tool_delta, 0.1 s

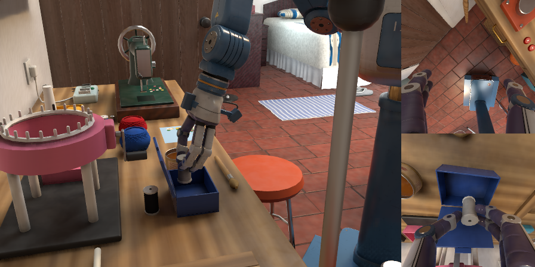R -37 328 679, -35 92 -15, 39 0 -92, 22, tips 0 -19 145, 12 20 146, -12 20 146. L 406 220 296, 0 100 0, -85 0 53, 126, tips 0 75 145, 12 -74 147, -12 -74 147. Camera 424, -1 37 93, 100 2 0

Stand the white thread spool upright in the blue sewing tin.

R498501503500500500486t500508497i500493498m500494498 L500500500500500500500
